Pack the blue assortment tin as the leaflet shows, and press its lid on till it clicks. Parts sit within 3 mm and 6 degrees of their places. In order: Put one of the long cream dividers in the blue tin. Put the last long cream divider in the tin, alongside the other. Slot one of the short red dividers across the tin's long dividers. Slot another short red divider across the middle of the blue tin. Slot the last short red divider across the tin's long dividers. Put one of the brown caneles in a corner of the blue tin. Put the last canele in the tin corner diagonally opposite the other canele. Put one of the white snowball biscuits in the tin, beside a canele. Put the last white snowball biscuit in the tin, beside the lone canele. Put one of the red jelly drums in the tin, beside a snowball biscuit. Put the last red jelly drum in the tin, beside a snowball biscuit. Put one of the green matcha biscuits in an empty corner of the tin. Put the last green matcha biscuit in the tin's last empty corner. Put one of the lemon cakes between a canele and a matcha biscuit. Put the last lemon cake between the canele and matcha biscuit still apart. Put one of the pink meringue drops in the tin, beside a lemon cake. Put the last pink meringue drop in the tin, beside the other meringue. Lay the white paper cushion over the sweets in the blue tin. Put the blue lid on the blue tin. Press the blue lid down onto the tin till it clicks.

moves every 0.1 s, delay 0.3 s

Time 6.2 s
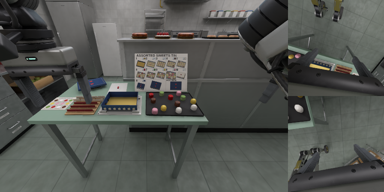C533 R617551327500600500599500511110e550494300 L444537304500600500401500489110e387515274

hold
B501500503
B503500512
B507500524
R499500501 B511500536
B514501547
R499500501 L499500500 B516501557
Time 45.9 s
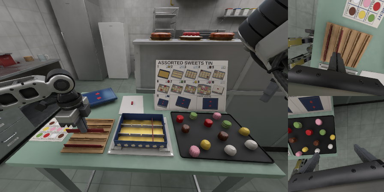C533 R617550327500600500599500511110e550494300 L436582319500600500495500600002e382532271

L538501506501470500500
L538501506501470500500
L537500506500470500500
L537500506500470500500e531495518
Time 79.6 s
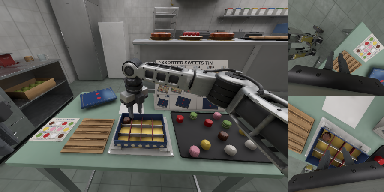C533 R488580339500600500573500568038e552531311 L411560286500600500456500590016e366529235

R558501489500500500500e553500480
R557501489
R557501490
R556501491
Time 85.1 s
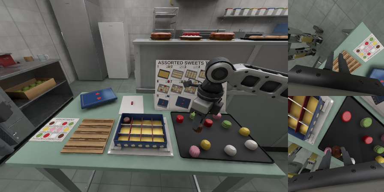C533 R544575319501600500573499568032e608531284 L411560286500600500456500590016e366529235

R448503497
R458506497
R470510497
R485515498
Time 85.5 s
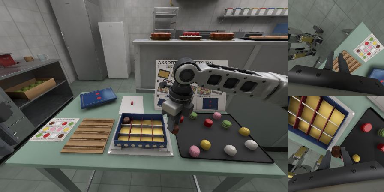C533 R520575317501600500573499568032e592530298 L411560286500600500456500590016e366529235

R496519499
R500517500
R500512501
R501506500
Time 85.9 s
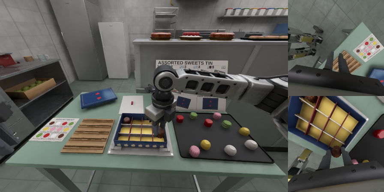C533 R510581316501600500573499568032e580532305 L411560286500600500456500590016e366529235

R501502500
hold
hold
R500508500e500499500
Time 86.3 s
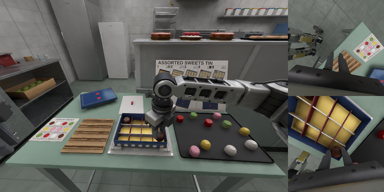C533 R510585316500600500573500568032e581535305 L411560286500600500456500590016e366529235

R500516499e499503500
R500516500
R499512500
R500507500
hold
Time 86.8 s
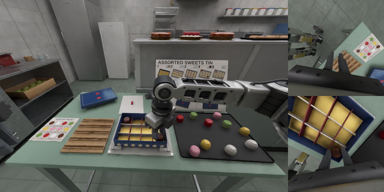C533 R510588316501600500573500568032e581535305 L411559286500600500456500590016e366529235

hold
R500501500500500500505
hold
R500500500
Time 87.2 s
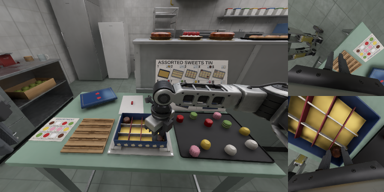C533 R510591316500600500573500568032e581537305 L411559286500600500456500590016e366529235

hold
R500497500
R500493500
R500486501
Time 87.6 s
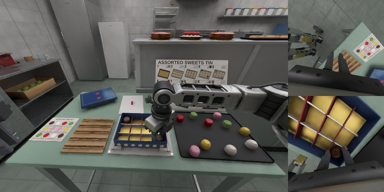C533 R510591316500600500573500568037e581537304 L411559286500600500456500590016e366529235

R500477501
R510475499
R529480496
R545487494
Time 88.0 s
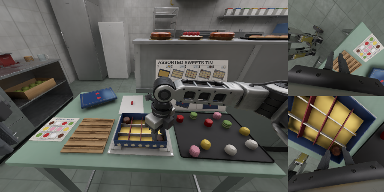C533 R510587316500600500573500568037e581535304 L411559286500600500456500590016e366529235

R552494492
R555498492500500500509
R556500492
R556500492e540498454
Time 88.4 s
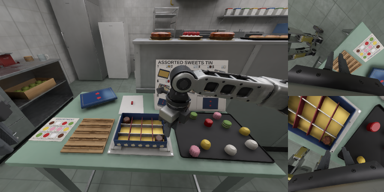C533 R523579315500600500573500568037e591532299 L411559286500600500456500590016e366529235

R556500492e536497451
R556502492
R555505491
R551510492
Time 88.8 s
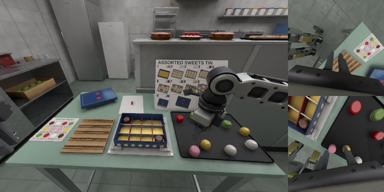C533 R548580311500600501573500568046e610533281 L411560286500600500456500590016e366529235

R546518492
R536521494
R523517496
R512510498
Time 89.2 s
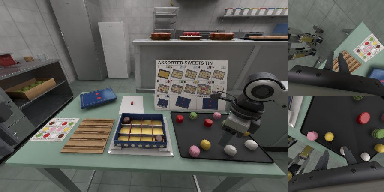C533 R571583308500600500573500568046e621533259 L411560286500600500456500590016e366529235

hold
R501501500
hold
hold
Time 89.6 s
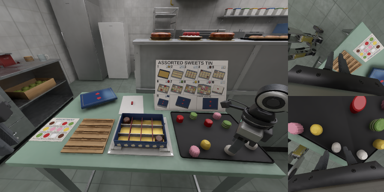C533 R580589306500600500573500568046e624533249 L411560286500600500456500590016e366529235

R500507500
R500513501
R500514500
R500510500
R500505500
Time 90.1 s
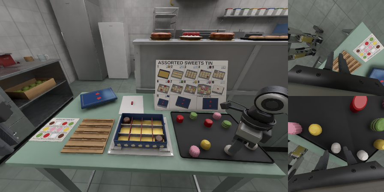C533 R580591306500600500573500568046e624533249 L411560286500600500456500590016e366529235

hold
hold
R500500500500500500488
hold
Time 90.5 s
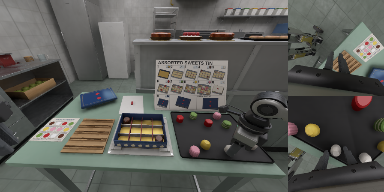C533 R580595306500600500573500568046e624533249 L411560286500600500456500590016e366529235

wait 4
R500500500500500500497
hold
R500500500500500500497
hold
hold
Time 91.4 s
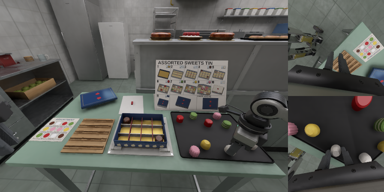C533 R580595306500600500573500568033e624533249 L411560286500600500456500590016e366529235

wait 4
R500495500
R500489500
R500479500
R498472501
R486468506500502500500
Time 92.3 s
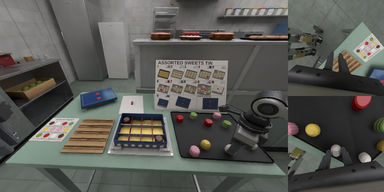C533 R580593306500600500573500568032e624533249 L411560286500600500456500590016e366529235

R471469512500504500500
R459478516500505500500
R451489519499507500500e481497552 Le500500499
R448496520499508500500e475496554
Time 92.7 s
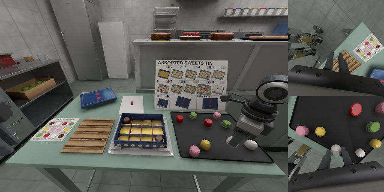C533 R576581308500600501575500567032e623533252 L411560286500600500456500590016e366529235

R447499521500507500500e470497552
R446501520500507501500
R446501520501507501500
R447501520501508500500
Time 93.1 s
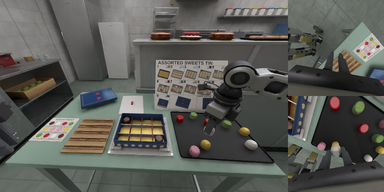C533 R555576316500600500581500559032e615532273 L411560286500600500456500590016e366529235

R447500520500508500500
R447500520500507501500
R447499521501507501500e454496527
R448499520501507500500e452494523
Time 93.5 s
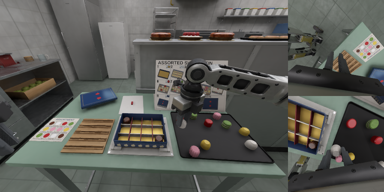C533 R531577325501600500587499549032e599532293 L411560286500600500456500590016e366529235

R448499520501507500500e450494519
R448502520500507501500
R450504519500507501500
R458508516501505500500
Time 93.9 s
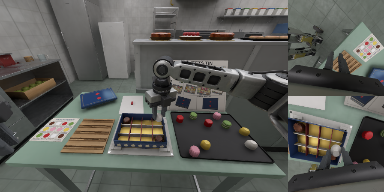C533 R508577333501600500592499540032e578530306 L411560286500600500456500590016e366529235

R470511512501503500500
R485516507
R496519503
R500516501
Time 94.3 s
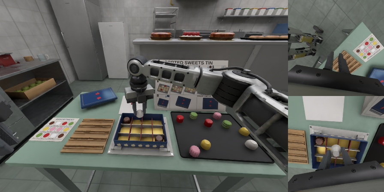C533 R488579340501600500595499531032e556530311 L411559286500600500456500590016e366529235

R501511501
R501506500
hold
hold
